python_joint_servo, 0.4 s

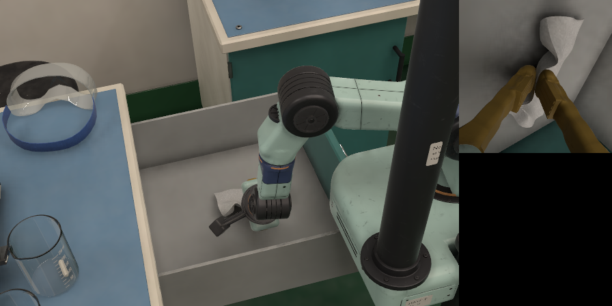R joints -79 67 107 -93 39 80, 254 259 24, 64 0 -77, 77 0 64, 2. Torso joints 580. Camera -449 408 889, 70 -11 -71, -23 -97 -7
arm.servo_j([-1.380, 1.174, 1.860, -1.627, 0.685, 1.400])
arm.gripper.move(0.002)
torso.move(0.580)

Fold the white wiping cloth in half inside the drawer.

arm.servo_j([-1.370, 1.138, 1.893, -1.635, 0.684, 1.396])
arm.gripper.move(0.006)
